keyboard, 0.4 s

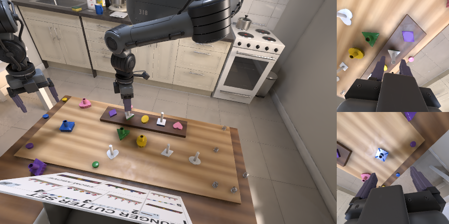R -434 447 464, 0 100 0, -76 0 -65, 94. L -130 491 544, 0 100 -1, -31 1 95, 42. Base. Camera 604, 8 69 72, 99 -11 0

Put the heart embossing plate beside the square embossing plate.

L> a11 r20 s70 q16
